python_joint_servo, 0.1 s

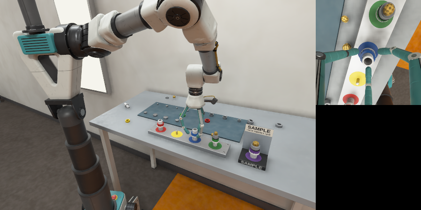R joints 61 126 -108 112 -88 46 18, 89 -572 62, -1 0 -100, -82 58 1, 49, tips 0 -31 199, 27 16 199, -27 16 199. Torso joints 505. Base. Camera -649 -550 561, 89 18 -42, 16 -98 -8
arm.servo_j([1.069, 2.193, -1.891, 1.954, -1.544, 0.797, 0.314])
arm.gripper.move(0.049)
arm.move_thumb(0.000, -0.031, 0.199)
arm.move_index(0.027, 0.016, 0.199)
arm.move_middle(-0.027, 0.016, 0.199)
torso.move(0.505)
base.move(0.000, 0.000, 0.000)

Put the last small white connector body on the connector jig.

arm.servo_j([1.061, 2.217, -1.863, 1.971, -1.532, 0.817, 0.305])
arm.move_middle(-0.027, 0.015, 0.199)
